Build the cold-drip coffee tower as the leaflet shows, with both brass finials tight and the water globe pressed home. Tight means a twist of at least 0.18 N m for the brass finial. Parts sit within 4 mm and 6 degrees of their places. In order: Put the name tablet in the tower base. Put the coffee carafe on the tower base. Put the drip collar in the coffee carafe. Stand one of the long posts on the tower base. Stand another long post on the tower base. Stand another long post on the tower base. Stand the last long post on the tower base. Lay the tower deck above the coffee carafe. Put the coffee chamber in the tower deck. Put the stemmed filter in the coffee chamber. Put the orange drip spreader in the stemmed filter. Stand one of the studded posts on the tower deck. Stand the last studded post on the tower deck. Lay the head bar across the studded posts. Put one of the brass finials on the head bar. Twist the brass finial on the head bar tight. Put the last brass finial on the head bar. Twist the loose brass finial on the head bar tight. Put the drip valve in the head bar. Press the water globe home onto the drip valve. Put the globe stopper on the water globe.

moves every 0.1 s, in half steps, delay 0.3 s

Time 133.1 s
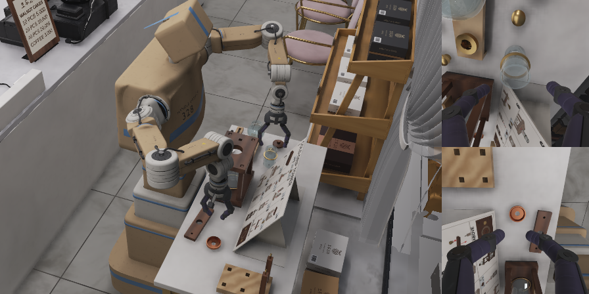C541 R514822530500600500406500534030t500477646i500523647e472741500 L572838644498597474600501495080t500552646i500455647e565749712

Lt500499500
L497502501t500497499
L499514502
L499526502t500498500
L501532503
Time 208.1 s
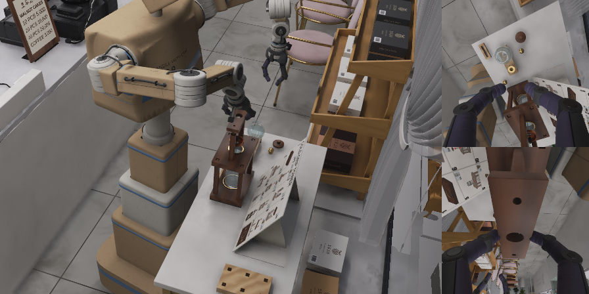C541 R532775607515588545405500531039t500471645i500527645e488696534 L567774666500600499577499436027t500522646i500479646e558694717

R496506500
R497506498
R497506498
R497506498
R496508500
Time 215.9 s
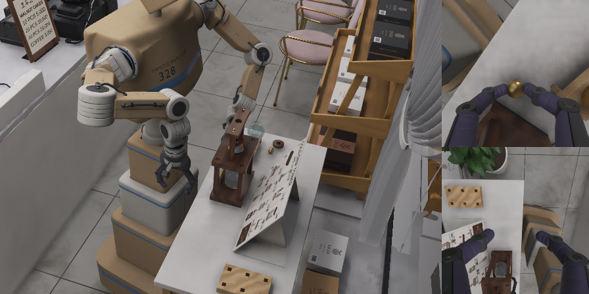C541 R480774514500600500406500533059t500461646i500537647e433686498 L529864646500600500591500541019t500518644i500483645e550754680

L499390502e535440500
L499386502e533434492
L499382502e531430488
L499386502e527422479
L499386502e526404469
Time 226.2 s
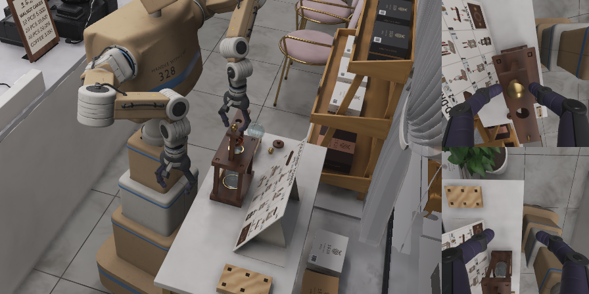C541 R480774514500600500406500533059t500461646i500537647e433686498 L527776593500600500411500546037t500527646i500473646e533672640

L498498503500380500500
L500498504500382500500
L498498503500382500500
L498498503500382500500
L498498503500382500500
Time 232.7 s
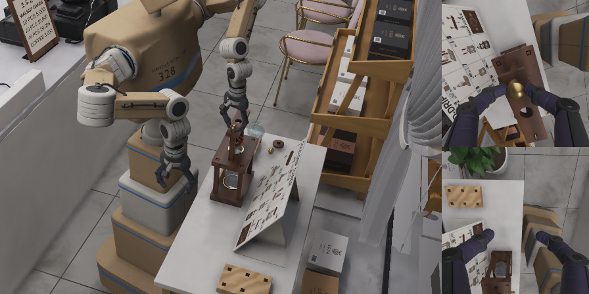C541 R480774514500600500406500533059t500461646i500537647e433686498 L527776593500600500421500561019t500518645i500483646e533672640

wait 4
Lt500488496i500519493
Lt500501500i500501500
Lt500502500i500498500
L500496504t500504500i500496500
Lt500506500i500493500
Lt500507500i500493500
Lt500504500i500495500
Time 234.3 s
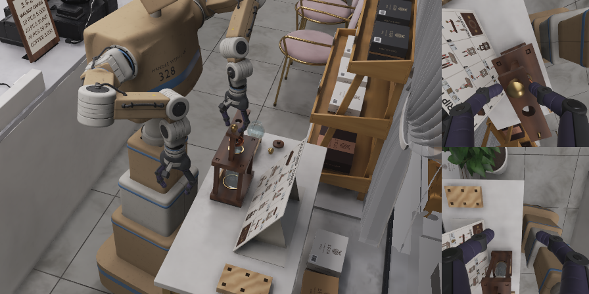C541 R480774514500600500406500533059t500461646i500537647e433686498 L527776593500600500422500562037t500527646i500474646e533672640

L500498504500378500500
L500498504500378500500
L498498503502378501500
L498498503502378501500
L498498503501378498500
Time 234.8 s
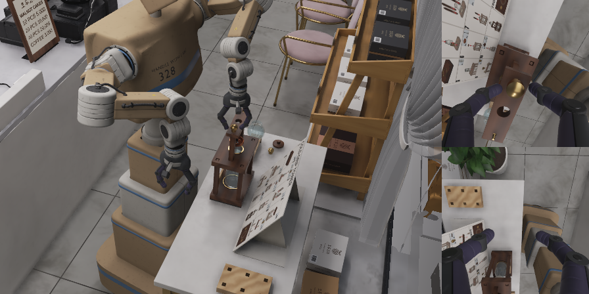C541 R480774514500600500406500533059t500461646i500537647e433686498 L527776593500600499402500481037t500527646i500473646e538677641

L500498504501378498500
L500498504500380500500
L498498503500378500500
L498498503502380501500e500510496
L498498503502378501500e498502496
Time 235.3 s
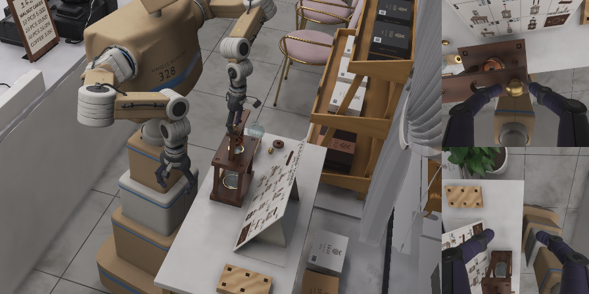C541 R480774514500600500406500533059t500461646i500537647e433686498 L527776593500600500471500404037t500527646i500473646e542683641

L498496503500378500500e495496497
L498498503500378500500
L500498504500380500500e498502496
L500498504500380500500e498500496
L498496503502380501500e493494496
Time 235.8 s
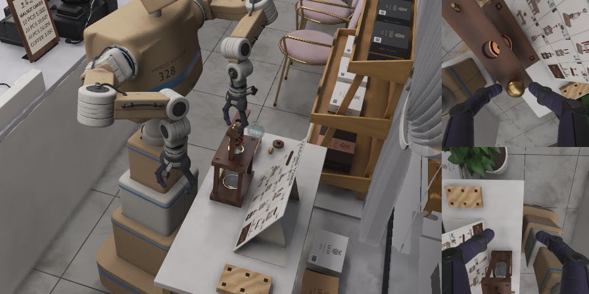C541 R480774514500600500406500533059t500461646i500537647e433686498 L527776593500600499579500438037t500527646i500473646e544686641

L498498503502378501500
L499498502500376500500e498502496
L499498502500378500500e498498499
L500498504500378500500e498498499
L500498504500378500500e500502500
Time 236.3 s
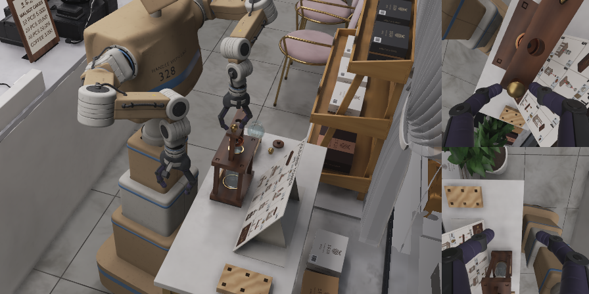C541 R480774514500600500406500533059t500461646i500537647e433686498 L527776593500600500595500530037t500527646i500473646e544686641

L500496504500380500500e500502500
L500496504500376500500
L500498504500396500500e501504498
L498498503500426500500
L499498502500460500500t500490500i500510500e497496498
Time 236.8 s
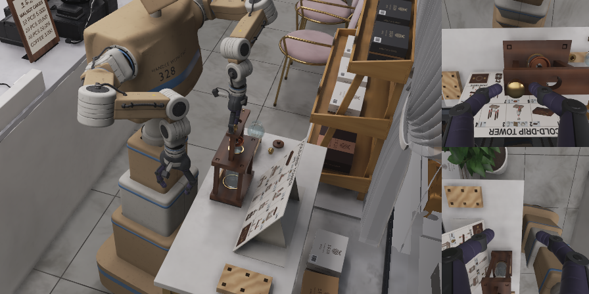C541 R480774514500600500406500533059t500461646i500537647e433686498 L527776593500600500518500598037t500527646i500473646e543686641

Lt500493498i500511497
Lt500497500i500503500
Lt500496501i500500501
Lt500488497i500516495
Lt500476489i500534483
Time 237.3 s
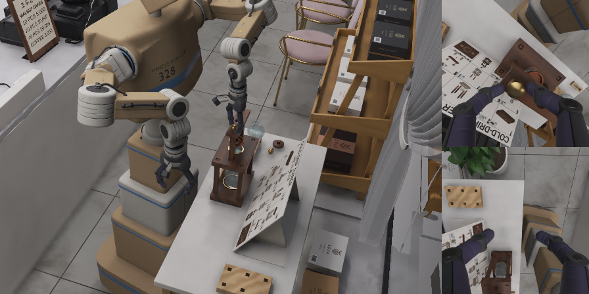C541 R480774514500600500406500533059t500461646i500537647e433686498 L527776593500600500461500592025t500521646i500480646e544686641

Lt500471483i500543473
L498496503t500474486i500539477
L498496503500504500500t500474487
L498496503500510500500
L500496504500516500500t500475487i500539478
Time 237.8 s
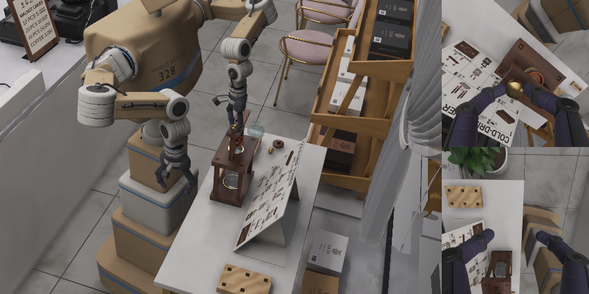C541 R480774514500600500406500533059t500461646i500537647e433686498 L527776593500600500461500592019t500517645i500482646e544687641

L500496504500520500500
L498496503500520500500
L498496503500520500500
L500496504498540499500
L500496504498578499500
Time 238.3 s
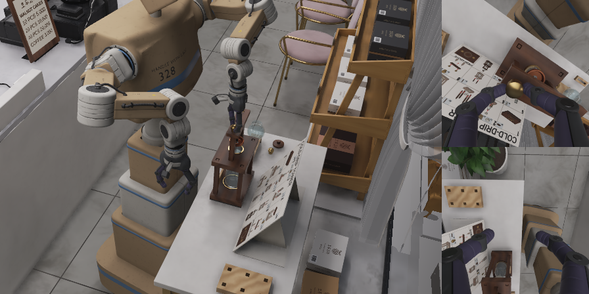C541 R480774514500600500406500533059t500461646i500537647e433686498 L527776593500600500473500596019t500517645i500482646e543686641

L498496503500610500500e485476498
L498496503500622500500
L498496503500620500500
L498496503500618500500e483476497
L498496503500620500500
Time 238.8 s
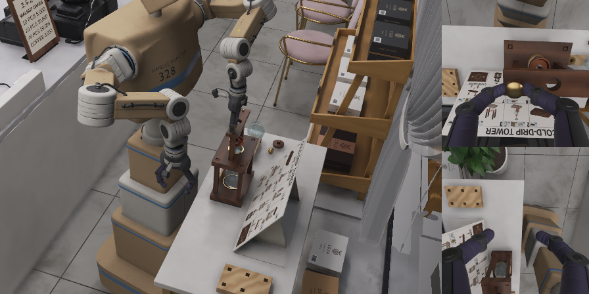C541 R480774514500600500406500533059t500461646i500537647e433686498 L527776593500600500534500594019t500517645i500482646e542683641

L500496504500622500500
L500496504498620499500t500476488i500538478e478476498
L499496506498618499500
L500496504498622499500e488490497
L498496503500622500500e499502497
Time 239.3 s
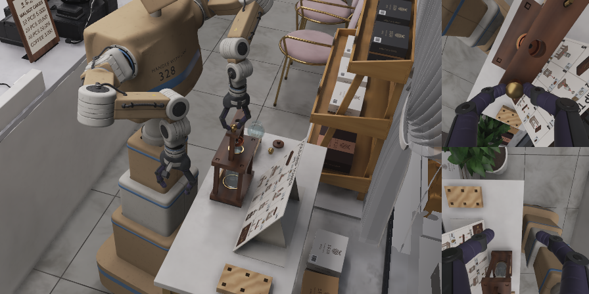C541 R480774514500600500406500533059t500461646i500537647e433686498 L527776593500600500599500515019t500517645i500482646e538677640

L498496503500620500500
L500496504500620500500e499502497
L500496504498620499500e503504499
L500496504498618499500e501502498
L498496503498622499500e499502497
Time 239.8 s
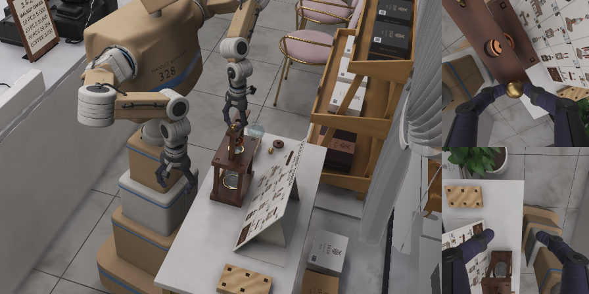C541 R480774514500600500406500533059t500461646i500537647e433686498 L527776593500600500560500420019t500517645i500482646e535674640

L499496502500622500500e499504497
L501496503500622500500e498502499
L500496504500622500500e500502500
L498498503497620501500
L498498503497620501500e501502498
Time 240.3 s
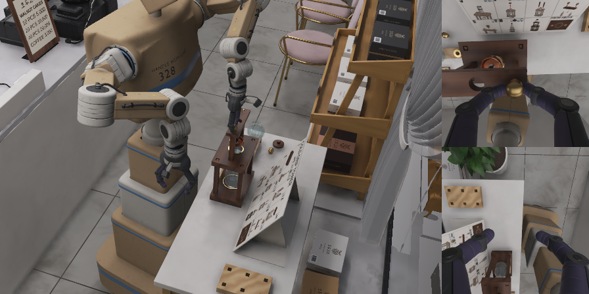C541 R480774514500600500406500533059t500461646i500537647e433686498 L527776593500600500449500414019t500517645i500482646e535674640

L500496504500620500500e501504498
L501496503500620500500
L499496502500620500500e489492495
L498496503498620499500e493496496
L498498503498594499500
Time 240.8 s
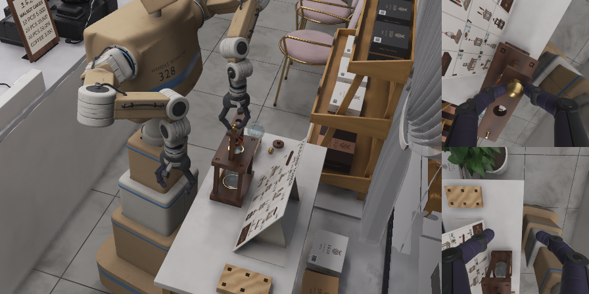C541 R480774514500600500406500533059t500461646i500537647e433686498 L527776593500600500400500492019t500517645i500482646e535674640

L500498504499550502500
hold
L501496503
hold
Lt500487495i500521491
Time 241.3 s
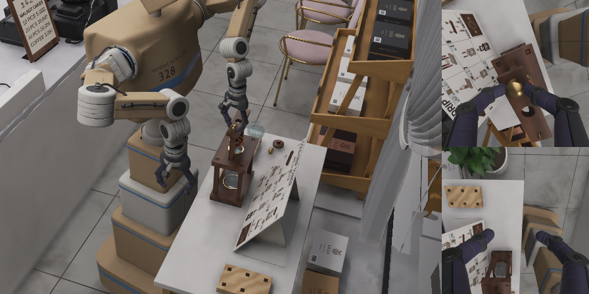C541 R480774514500600500406500533059t500461646i500537647e433686498 L527776593500600500423500563019t500517645i500482646e533672640

Lt500499500i500501500
Lt500502500i500498500
Lt500504500i500496500
Lt500506500i500494500
Lt500507500i500494500
Li500496500
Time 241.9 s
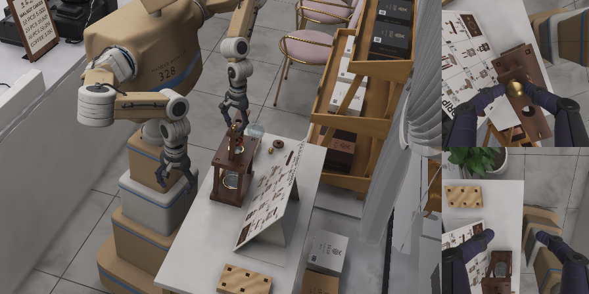C541 R480774514500600500406500533059t500461646i500537647e433686498 L527776593500600500422500563024t500520646i500479646e533672640

hold
L498498503500476500500
L498498503500430500500
L500498504500396500500
L500498504500382500500t500500501
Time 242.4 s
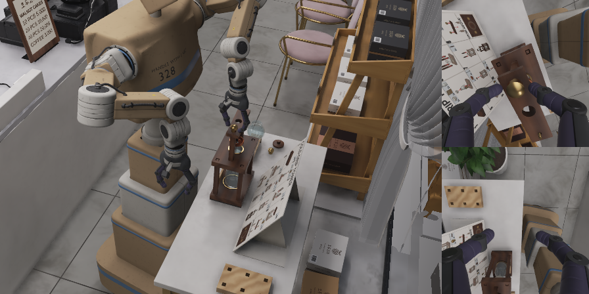C541 R480774514500600500406500533059t500461646i500537647e433686498 L527776593500600500422500562037t500527645i500474646e533672640

L500498504500380500500
L498498503501382498500
L498498503502384501500
L498498503502382501500
L500498504500380500500
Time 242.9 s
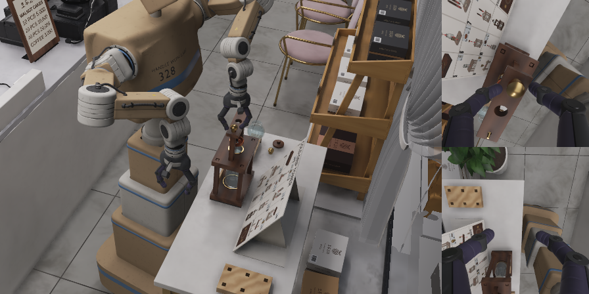C541 R480774514500600500406500533059t500461646i500537647e433686498 L527776593500600499403500474037t500527646i500474646e538677641

L500498504501382498500
L500498504501384498500
L498498503500380500500
L498498503500380500500e504512498
L498498503500380500500
